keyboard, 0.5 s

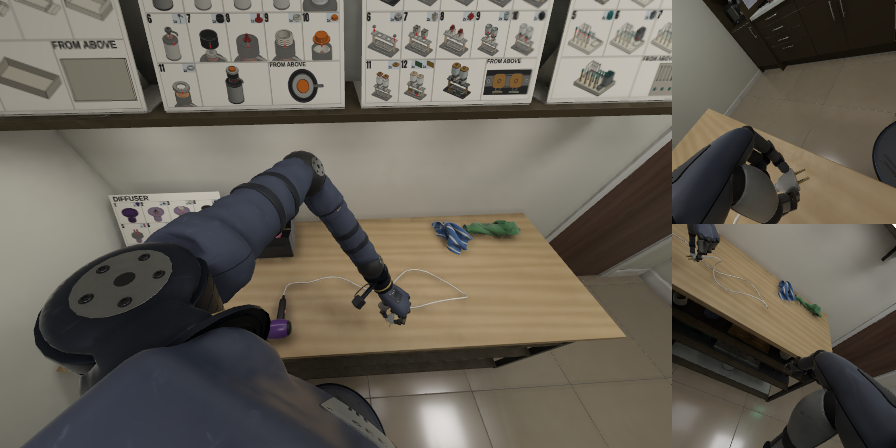R 543 564 -160, 0 100 0, 13 0 99, 96, tips 15 -12 123, 21 106 124, 4 106 125, -13 107 122, -28 104 102. L 172 731 246, -1 100 -5, -85 2 52, 11, tips 15 -29 124, 15 -65 125, 7 -45 63, -10 -43 56, -22 -42 50. Base. Head 37 49. Camera 846, 0 75 66, 100 0 0

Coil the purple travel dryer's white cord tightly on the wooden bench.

L> a13 f13 w3 i2 e8 l1 x11
